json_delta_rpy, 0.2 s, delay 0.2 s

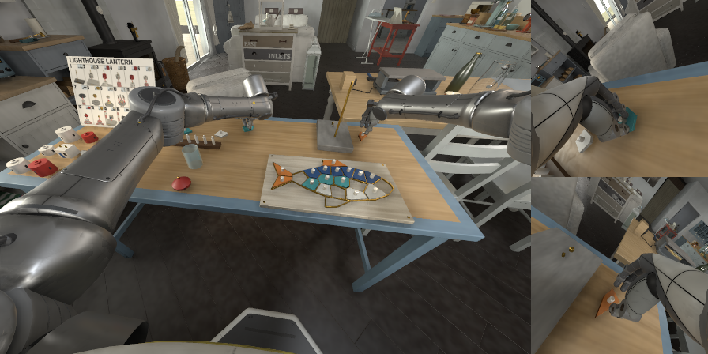R 888 -341 32, 7 0 -100, 100 -4 7, 34, tips 14 26 134, 26 76 135, 6 76 135, -11 44 71. L 884 187 18, 6 4 -100, -80 -60 -7, 10, tips 15 -30 135, 26 -55 135, 6 -58 135, -11 -44 63. Base. Head 7 45. Camera 138 9 441, 69 9 -72, 13 -99 0

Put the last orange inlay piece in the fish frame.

{"left": {"position": {"x": -16.3, "y": -12.2, "z": 17.0}, "rotation": {"roll": 0.5, "pitch": 0.3, "yaw": -9.3}, "grip": 0.00}}
